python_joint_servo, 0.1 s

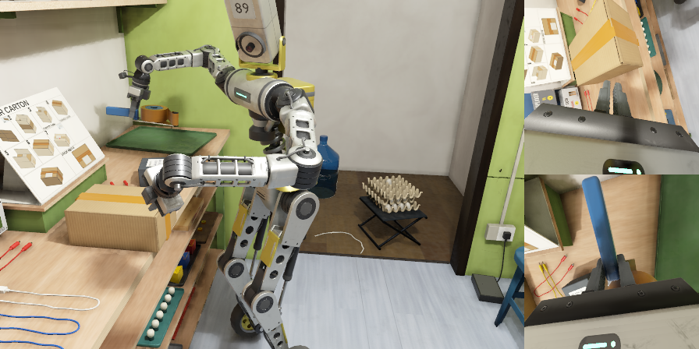R joints 48 105 -48 112 89 -73 46, 356 -509 219, 28 -14 -95, -55 -83 -4, 22. L joints 58 61 -54 83 118 -75 -153, 497 263 181, 12 -73 -67, -20 65 -74, 7. Torso joints 440. Base. Camera 733 1264 675, -45 -81 -38, -88 48 1
right.servo_j([0.837, 1.837, -0.830, 1.954, 1.549, -1.277, 0.806])
right.gripper.move(0.022)
left.servo_j([1.020, 1.072, -0.950, 1.444, 2.064, -1.309, -2.673])
left.gripper.move(0.007)
torso.move(0.440)
base.move(0.000, 0.000, 0.000)

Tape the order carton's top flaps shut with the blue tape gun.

right.servo_j([0.767, 1.773, -0.891, 1.876, 1.488, -1.232, 0.826])
right.gripper.move(0.000)
left.servo_j([1.019, 1.073, -0.950, 1.445, 2.065, -1.309, -2.674])
left.gripper.move(0.009)
